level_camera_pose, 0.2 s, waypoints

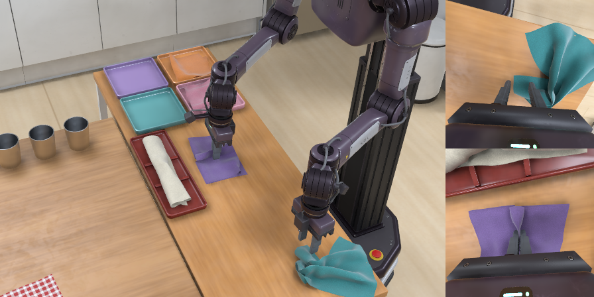R 13 1325 1452, -7 100 -2, -31 0 95, 3. L 248 1301 1104, -1 100 1, 52 1 -86, 38. Base. Camera 1339, 2 67 74, 100 -3 0
R503831613493600498469500595003 L562825526499600501552501414038 B500500500

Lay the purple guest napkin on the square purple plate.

R503832613493600498469500595003
